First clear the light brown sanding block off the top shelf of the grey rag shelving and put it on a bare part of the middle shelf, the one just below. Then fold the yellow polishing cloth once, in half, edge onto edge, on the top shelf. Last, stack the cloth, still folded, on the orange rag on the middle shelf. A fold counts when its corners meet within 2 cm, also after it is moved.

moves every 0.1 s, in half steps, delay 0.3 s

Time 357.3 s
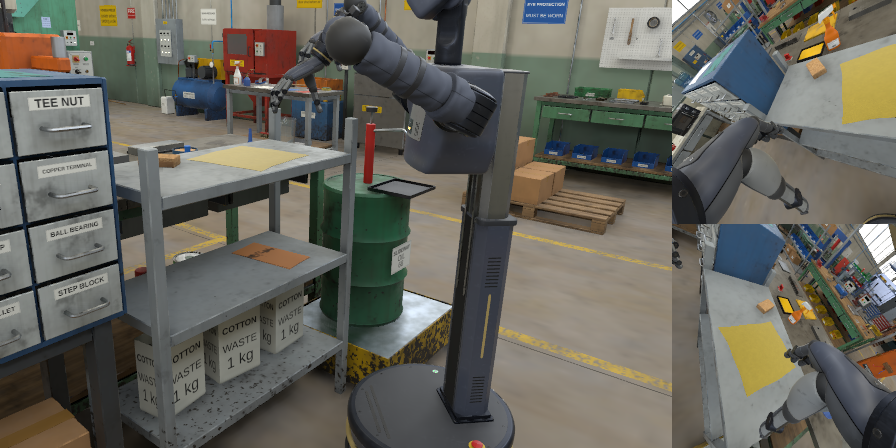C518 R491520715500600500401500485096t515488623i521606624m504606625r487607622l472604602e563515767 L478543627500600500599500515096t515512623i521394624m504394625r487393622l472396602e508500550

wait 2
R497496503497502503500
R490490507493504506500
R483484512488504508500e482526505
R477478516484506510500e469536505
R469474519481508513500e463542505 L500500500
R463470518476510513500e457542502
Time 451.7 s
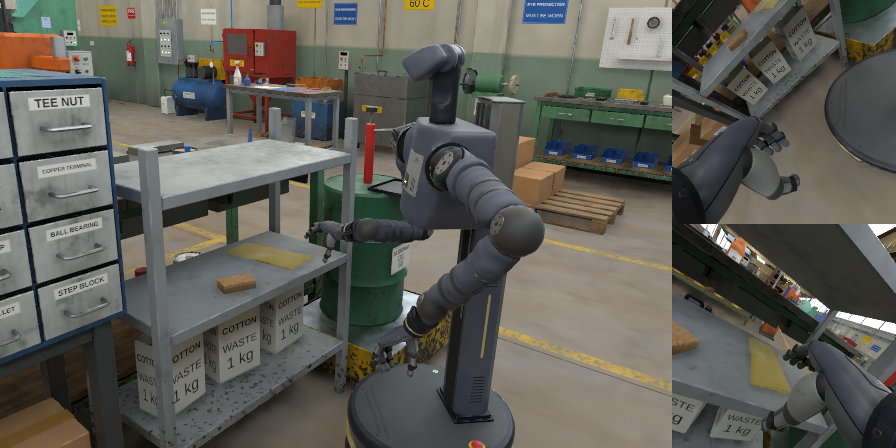C518 R492661680456584533444446562090t515494624i521599625m504599625r487600622l473598605e580650709 L548691552507599493574490434044t515483624i521424625m504424625r488423622l472421609e588580493

done
